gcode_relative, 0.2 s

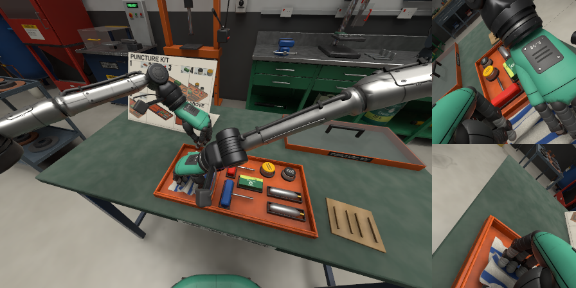R 391 76 870, 6 1 -100, 33 94 3, 36, tips 14 23 124, 21 74 125, 4 74 125, -13 75 122, -28 76 109. L 499 58 936, 0 -1 -100, 29 96 -1, 0, tips 15 -56 119, 22 -46 123, 5 -50 125, -12 -51 121, -27 -53 109. Base. Head 0 34. Camera 159 0 1264, 72 0 -69, 0 -100 0

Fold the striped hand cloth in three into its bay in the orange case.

T1 G91 G1 X0.0 Y-3.8 Z0.1 A0.0 B0.0 C0.0 S51.1
T1 M100 (thumb) 0.5 -5.4 0.1
T1 M100 (index) 0.0 1.1 -0.1
T1 M100 (middle) 0.0 1.2 0.0
T1 M100 (ring) 0.0 2.0 0.0
T1 M100 (little) 0.0 2.3 0.0
